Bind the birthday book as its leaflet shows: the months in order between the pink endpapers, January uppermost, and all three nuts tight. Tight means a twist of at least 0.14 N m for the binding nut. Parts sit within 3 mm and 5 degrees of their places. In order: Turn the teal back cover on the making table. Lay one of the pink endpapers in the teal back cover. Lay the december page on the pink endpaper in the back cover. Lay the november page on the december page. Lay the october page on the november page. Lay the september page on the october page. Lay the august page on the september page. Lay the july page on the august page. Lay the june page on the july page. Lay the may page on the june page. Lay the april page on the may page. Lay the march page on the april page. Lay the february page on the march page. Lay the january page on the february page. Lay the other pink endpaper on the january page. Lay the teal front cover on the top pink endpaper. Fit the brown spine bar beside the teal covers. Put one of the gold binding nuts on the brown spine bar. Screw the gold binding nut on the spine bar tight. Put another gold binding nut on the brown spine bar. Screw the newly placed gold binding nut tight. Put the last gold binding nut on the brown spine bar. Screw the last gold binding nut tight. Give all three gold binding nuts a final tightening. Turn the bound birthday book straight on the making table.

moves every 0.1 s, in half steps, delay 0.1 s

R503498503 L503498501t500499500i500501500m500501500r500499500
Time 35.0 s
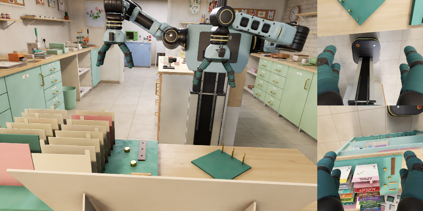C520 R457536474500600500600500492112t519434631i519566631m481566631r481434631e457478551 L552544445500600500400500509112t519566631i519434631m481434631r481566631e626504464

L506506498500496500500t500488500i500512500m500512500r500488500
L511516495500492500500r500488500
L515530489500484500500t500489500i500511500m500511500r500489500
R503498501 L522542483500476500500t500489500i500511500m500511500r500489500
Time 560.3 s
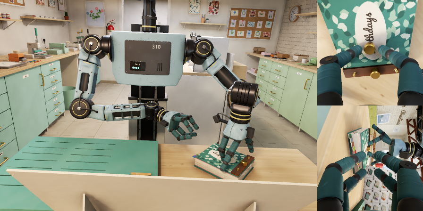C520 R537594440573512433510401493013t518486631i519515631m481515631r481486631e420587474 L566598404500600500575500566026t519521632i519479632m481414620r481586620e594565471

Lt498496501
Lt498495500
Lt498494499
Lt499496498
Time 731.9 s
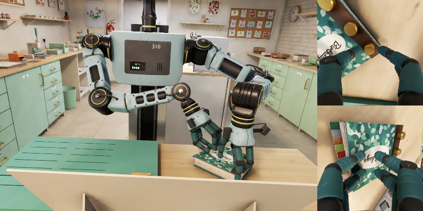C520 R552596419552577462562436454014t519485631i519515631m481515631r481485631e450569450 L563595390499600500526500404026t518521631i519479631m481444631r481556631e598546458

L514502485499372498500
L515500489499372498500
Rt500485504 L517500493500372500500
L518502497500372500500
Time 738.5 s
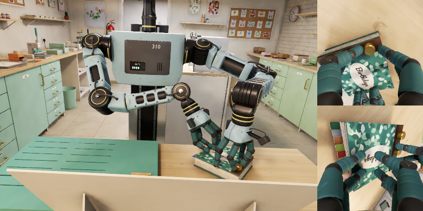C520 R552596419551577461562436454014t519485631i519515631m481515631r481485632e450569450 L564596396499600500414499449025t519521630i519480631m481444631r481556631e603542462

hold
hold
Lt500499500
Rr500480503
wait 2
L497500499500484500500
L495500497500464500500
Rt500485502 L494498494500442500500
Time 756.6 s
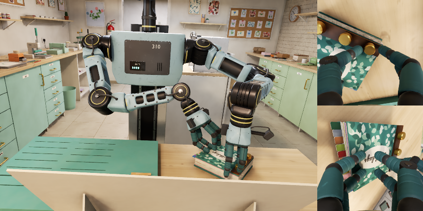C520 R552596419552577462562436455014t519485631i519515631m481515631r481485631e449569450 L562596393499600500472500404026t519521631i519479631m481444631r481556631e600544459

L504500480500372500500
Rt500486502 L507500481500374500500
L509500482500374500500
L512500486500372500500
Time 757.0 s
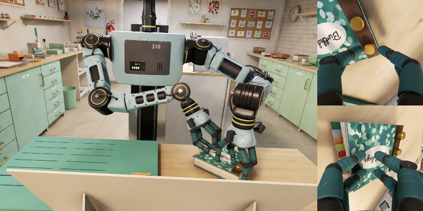C520 R552596419552577462562436455014t519485631i519515631m481515631r481485631e449569450 L563596389499600499552500414026t519521631i519479631m481444631r481556631e598546458

L513500490500372500500
L518500490499372498500
L519502494499374498500
Rt500487503 L518502498500374500500
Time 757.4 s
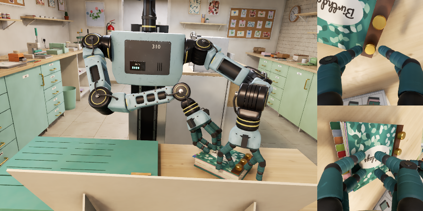C520 R552596419551577461562436454014t519485631i519515631m481515631r481485631e450569450 L566596387500600499596500471026t519521631i519479631m481444631r481556631e596548457

L519502500500374500500
L518500503500384500500
L514502506500398500500
L511500507500418500500
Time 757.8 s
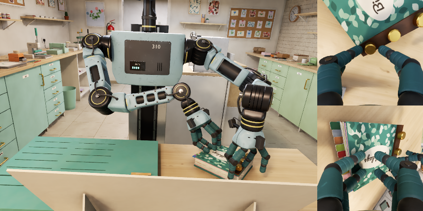C520 R552596419551577461562436454014t519485631i519515631m481515631r481485631e450569450 L569596388501600499592500539026t519521631i519479631m481444631r481556631e596549458

Rt500487504 L508500506500436500500
L506500505500460500500
hold
L500500500
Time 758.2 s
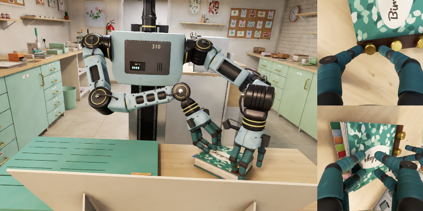C520 R552596419552577462562436454014t519485631i519515631m481515631r481485631e450569450 L570596389501600499573500569026t519521631i519479631m481444631r481556631e597550459

hold
hold
Lt500494500i500504500
hold
Li500504500
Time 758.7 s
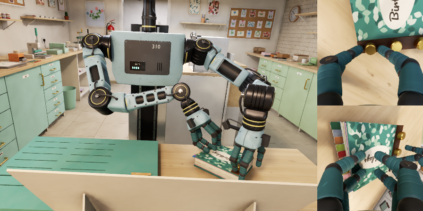C520 R552596419552577462562436455014t519485631i519515631m481515631r481485631e449569450 L570596389501600499572500569021t519518631i519481631m481444631r481556631e597550459

Lt499497500i500503500
Lt499495500
Lt499494500i500503500
Lt499493500i500505500
Rr500479503 Lt500493499
Lt500493497i500506498
Rt500487503 Lt501495497
Lt502498497i500505498
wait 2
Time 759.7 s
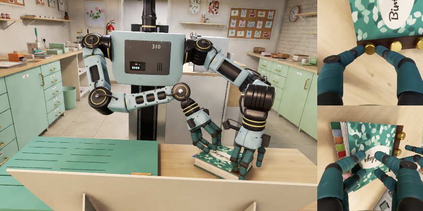C520 R552596419552577462562436455014t519485631i519515631m481515631r481485631e449569450 L570596389501600499572500569016t519516631i519484632m481444631r481556631e597550459

Rr500479504 Lt499499500i500501499
L500500500500506500500t498498501i500502499
L497500499500520500500t497496500
Rt500486503 L495500497500538500500t497495500i500504498
L494500495500554500500t498494499
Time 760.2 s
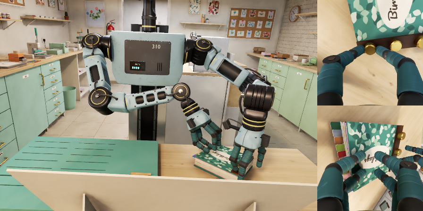C520 R552596419552577462562436455014t519485631i519515631m481515631r481485631e449569450 L570596389501600499576500565017t517516632i519483631m481444631r481556631e597550459

L492500494500570500500t501494498i500506498
L487500493500586500500
L484500497502596499500
L482498497500602500500
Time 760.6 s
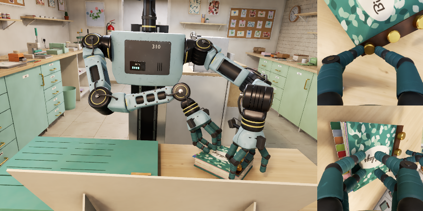C520 R552596419552577462562436454014t519485631i519515631m481515631r481485631e449569450 L569596388500600499596500529015t518514632i519483631m481444631r481556631e597549458

L481498500500604500500
L482498502500604500500
L483498505500604500500
L485500507500604500500
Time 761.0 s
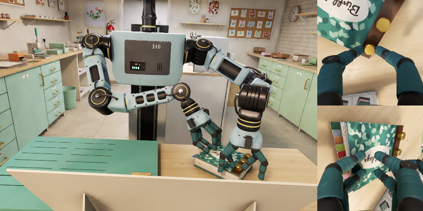C520 R552596419552577462562436455014t519485631i519515631m481515631r481485631e449569450 L566596387500600499595500470016t518515632i519483631m481444631r481556631e596548457

L487500510500604500500
L487500512500604500500
L488500514500604500500
L490500514500604500500
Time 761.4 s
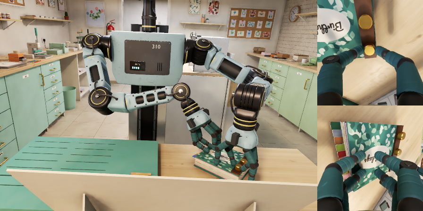C520 R552596419552577462562436454014t519485631i519515631m481515631r481485631e449569450 L563596389500600499562499422015t518515632i519483631m481444631r481556631e597547457

L492500515500604500500
L495500516500604500500t501501499i500503500
L497500518500604500500
L500500519502604499500t502502498i500505499
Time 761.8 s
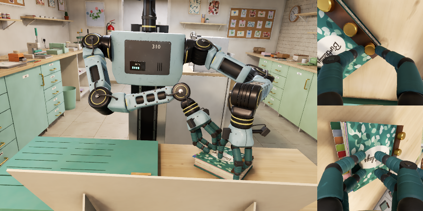C520 R552596419552577462562436455014t519485631i519515631m481515631r481485631e449569450 L562596391499600499507499400016t518516631i519483632m481444631r481556631e599545458

L503500518500604500500t501500498i500506498
L507500517500604500500t501498499i500507498
L509500514500600500500t499496500
L508498512500590500500
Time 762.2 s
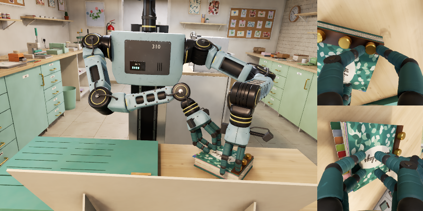C520 R552596419552577462562436455014t519485631i519515631m481515631r481485631e449569450 L562596394499600500456499410017t520517630i519485631m481444631r481556631e601544460

L507498508500576500500t498498501i500500499
L506500506500560500500t498496501
L505500503500542500500t498495501
L503500501500524500500t499494500i500502499
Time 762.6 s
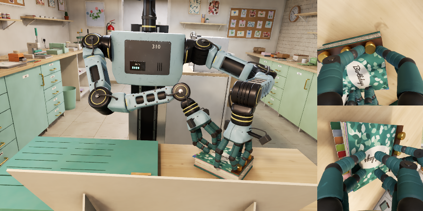C520 R552596419552577462562436455014t519485631i519515631m481515631r481485631e449569450 L563596396499600500420499440017t518516632i519483631m481444631r481556631e602542462

Lt500494498i500504498
Lt501496497i500506498
Rt501485502
hold
Rr500479505 L500500500t500507500i500496500
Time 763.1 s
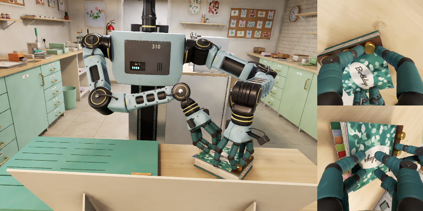C520 R552596419552577462562436454014t519485631i519515631m481515631r481485631e450569450 L564596396499600500414499449016t518515631i519483631m481444631r481556631e603542462

Rt500486503
Lt500506499
Lt500504500i500497500
Lt500501500i500499500
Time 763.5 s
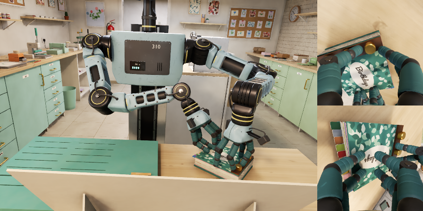C520 R552596419551577461562436454015t519484630i519515631m481515631r481485631e450569450 L564596396499600500414499449026t518522631i519479631m481444631r481556631e603542462

Rt500487504
Rr500479504 Lt501499500
hold
hold
Lt500499500
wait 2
L497500499502484499500
Rr500479503 L497500497502466499500
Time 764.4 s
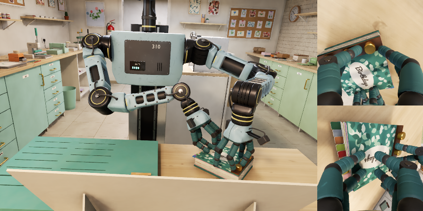C520 R552596419552577462562436455014t519485631i519515631m481515631r481485632e449569450 L564596396499600500414499448026t519521631i519479631m481444631r481556631e603542462

L494500494500442500500
Rt499487503 L493498490500424500500
L491498486500404500500
L491498484500390500500
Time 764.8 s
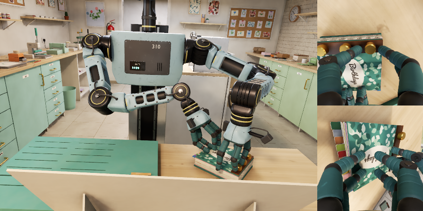C520 R552596419552577462562436455014t519485631i519515631m481515631r481485631e449569450 L563596395499600500436500423026t519521631i519479631m481444631r481556631e602543461

Rt499488503 L492500482500380500500
Rt499488504 L496500480500374500500
L500500479500372500500
L504500480499372498500
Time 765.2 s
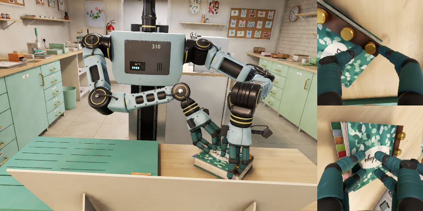C520 R552596419552577462562436455014t519485631i519515631m481515631r481485631e449569450 L562596392499600500499500400026t519521631i519479631m481444631r481556631e599545459

L507502483500372500500
L512502484500372500500
L514502485500374500500
L517502486500374500500
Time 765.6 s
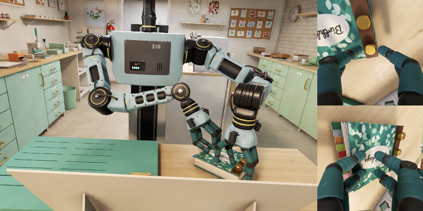C520 R552596419552577462562436455014t518485631i519515631m481515631r481485631e449569450 L563596389499600499567500426026t519521631i519479631m481444631r481556631e597547457

L518500490500374500500
Rr500478503 L519502494500372500500
Rt500487503 L518502498500372500500
L519502500500374500500
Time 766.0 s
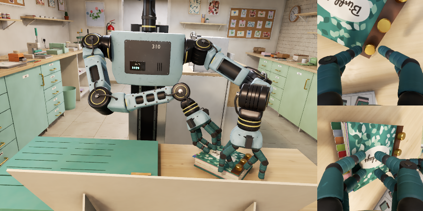C520 R552596419552577462562436455014t518485631i519515631m481515631r481485631e449569450 L566596388500600499599500489026t519521631i519479631m481444631r481556631e597548457

L518502503500386500500
L516500505500398500500
L513500507500418500500
L509500508502436499500
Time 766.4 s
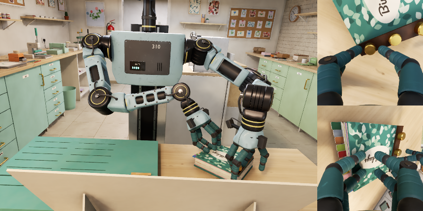C520 R552596419552577462562436455014t518485631i519515631m481515631r481485631e449569450 L569596388500600499586500551026t519521631i519479631m481444631r481556631e597550459

L506502505502460499500
Rt500487502
L500500500
hold
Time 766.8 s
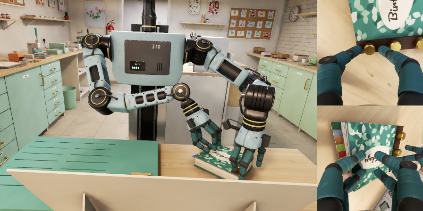C520 R552596419552577462562436455014t518485631i519515631m481515631r481485631e449569450 L570596389501600500572499569026t519521631i519479631m481444631r481556631e597550459

Rt500487503
L500500500
Lt500494500i500505500
hold
Li500505500
Li500504500
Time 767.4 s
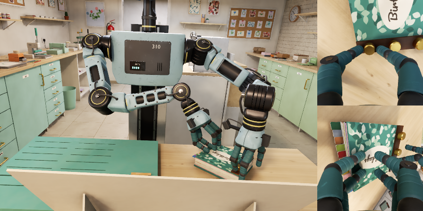C520 R552596419552577462562436455014t518485631i519515631m481515631r481485631e450569450 L570596389501600500572499569019t519517631i519481631m481444631r481556631e597550459

Li500505500
Lt500498500
Li500506499
Rt500487504 Li500508498
Lt499497499i500508497
Rr500479504
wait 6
L499502498500514500500
L499502496500528500500
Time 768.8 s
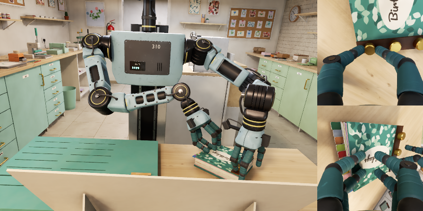C520 R552596419552577462562436455014t518485631i519515631m481515631r481485631e449569450 L570596389501600500572499569016t518515631i519483632m481444631r481556631e597550459

L496500495500548500500
Rt501487503 L492500494500562500500
Rr500479504 L487500493500580500500
L486502494500592500500
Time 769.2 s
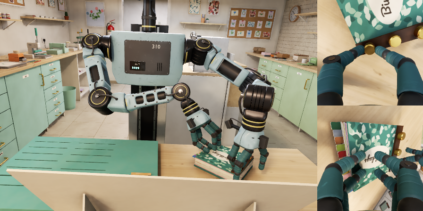C520 R552596419552577462562436455014t519485631i519515631m481515631r481485631e449569450 L569596388501600500588499547016t518515631i519483632m481444631r481556631e597550459

Rr500479504 L484500497500600500500
Rr500479505 L483500499500602500500
L484500501500604500500
L484500503500604500500
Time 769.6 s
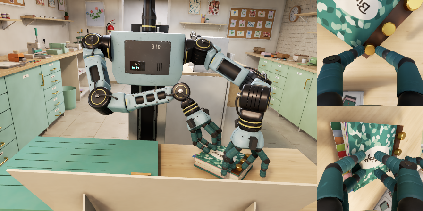C520 R552596419552577462562436455014t519485631i519515631m481515631r481485631e449569450 L567596387501600499600499493016t518516631i519484631m481444631r481556631e596548457

L485500507500604500500
L486502509500604500500
L488502510500606500500
Rt500487503 L491500511500606500500
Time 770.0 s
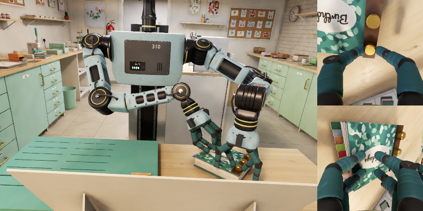C520 R552596419551577461562436454014t519485631i519515631m481515631r481485631e450569450 L564596388500600499578499438016t518516631i519484631m481444631r481556631e597547457

L492500513501604502500
Rr500479504 L492500515501604502500
L495500516500604500500
L497500518500604500500
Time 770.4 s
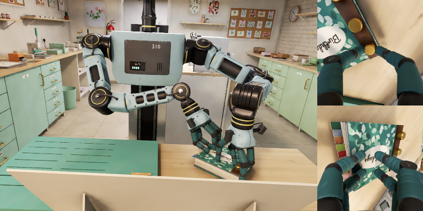C520 R552596419551577461562436454014t519485631i519515631m481515631r481485631e450569450 L562596390499600499529500404016t518516631i519484631m481444631r481556631e598546458

L499500517500604500500
L501500516500604500500
L505500515500606500500t502499499i500501499
L507502515500604500500t502498499i500502499
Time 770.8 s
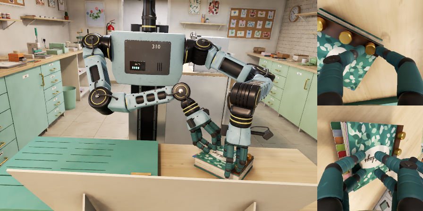C520 R552596419551577461562436454014t519485631i519515631m481515631r481485631e450569450 L562596393499600499470499405016t518516631i519484631m481444631r481556631e600544460

L508502512502594499500t502497498
L509500510502582499500i500504499
L508500506500568500500t500496499i500506499
L508500504500552500500t498496500
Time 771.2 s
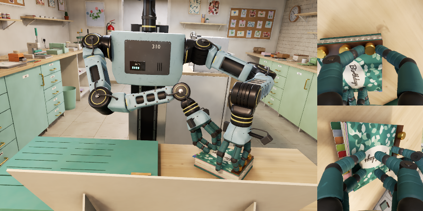C520 R552596419551577461562436454014t519485631i519515631m481515631r481485631e450569450 L563596395499600500429500429016t520516630i519483631m481444631r481556631e602543461

L505500503500532500500
Rr500479503 L503500501500516500500
hold
hold
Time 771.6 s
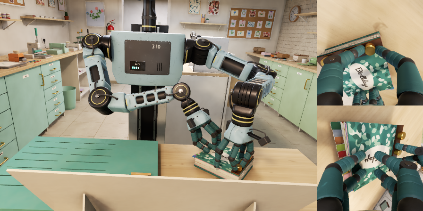C520 R552596419551577461562436454014t519485631i519515631m481515631r481485631e450569450 L564596396499600500414500448015t518515631i519484632m481444631r481556631e602542462

hold
Lt500508500i500495500
Lt500507499
Lt500505498i500496499
Rr500479504 Lt500504499i500497499
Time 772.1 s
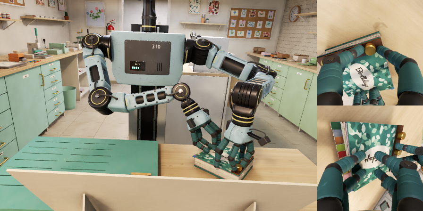C520 R552596419552577462562436455014t519485631i519515631m481515631r481485631e449569450 L564596396499600500414500448023t518520631i519481632m481444631r481556631e603542462

Lt500501500
Lt500500501i500499500
Lt500498501
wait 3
L497500499500484500500
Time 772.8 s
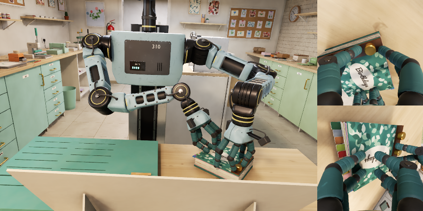C520 R552596419552577462562436455014t519485631i519515631m481515631r481485631e449569450 L564596396499600500414500448027t518521631i519478631m481444631r481556631e603542462

L495500497500466500500
L492500494500444500500
L491500490500424500500
L492500488500404500500
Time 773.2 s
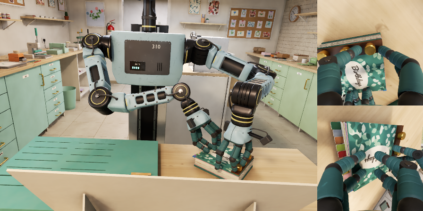C520 R552596419552577462562436455014t519485631i519515631m481515631r481485631e449569450 L563596395499600500427500432027t518521631i519478631m481444631r481556631e602543461

L491498486500388500500
L495498483500378500500
L496498480500374500500
L500500479500374500500
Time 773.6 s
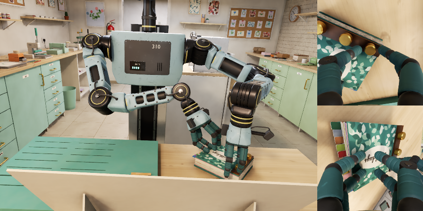C520 R552596419552577462562436454014t519485631i519515631m481515631r481485631e449569450 L562596393499600500482500402027t518521631i519478631m481444631r481556631e600544460

L504502478500374500500
Rt500486503 L507502481500374500500
L509500482500372500500
L512500486500372500500
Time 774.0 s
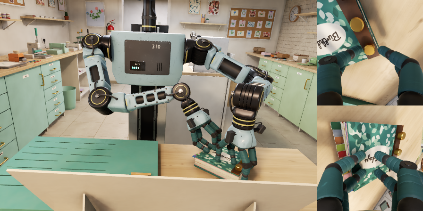C520 R552596419552577462562436455014t519485631i519515631m481515631r481485631e449569450 L563596389499600499552500414027t518521631i519478631m481444631r481556631e598546458

L515500489500372500500
L518500492500372500500
L520500496500372500500
L518500498500374500500
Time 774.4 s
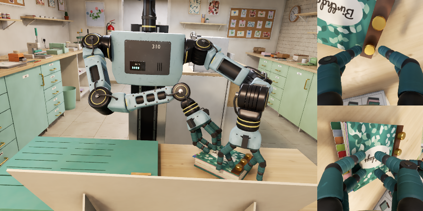C520 R552596419552577462562436454014t519485631i519515631m481515631r481485631e450569450 L566596388500600499596500471027t518521631i519478631m481444631r481556631e597548457

L520502502500376500500
L518502503500386500500
L516502505500398500500
L510502505500418500500
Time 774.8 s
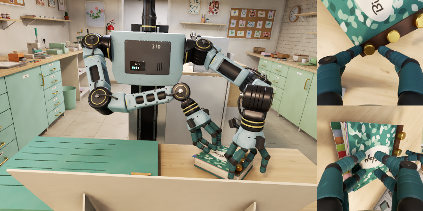C520 R552596419552577462562436454014t519485631i519515631m481515631r481485631e449569450 L569596388500600499592500539027t518521631i519478631m481444631r481556631e597549458

L508502506502436499500
L504500505502460499500
L503500501
L500500500
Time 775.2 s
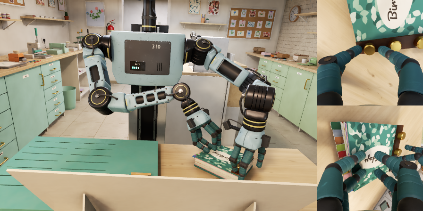C520 R552596419552577462562436454014t519485631i519515631m481515631r481485631e449569450 L570596389501600500574500567027t518521631i519478631m481444631r481556631e597550459

hold
hold
Lt500494500i500505500
hold
Li500505500
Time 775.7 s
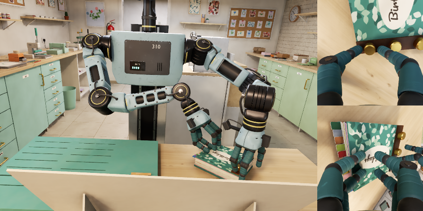C520 R552596419552577462562436454014t519485631i519515631m481515631r481485631e449569450 L570596389501600500572499569022t518518631i519480631m481444631r481556631e597550459

Rt499486503 Li500503500
Lt500498500i500505500
hold
Lt501497499i500506499
Li500507498
Rr500478504 Lt501496498i500508497
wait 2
L497500499500512500500
L497500497500528500500
